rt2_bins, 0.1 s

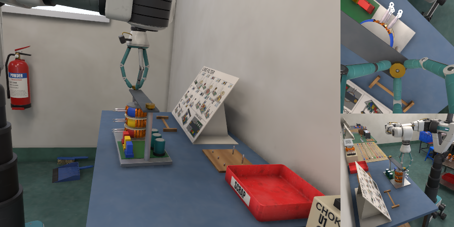R 488 -48 196, 0 0 -100, 11 99 0, 26, tips 0 -19 199, 17 10 200, -17 10 200. Base. Camera 97 -971 373, 50 82 -27, 86 -50 9

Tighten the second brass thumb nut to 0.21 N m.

0 128 128 128 128 128 170 211 128 128 128 128 128 128 127 128 128 128 128 128
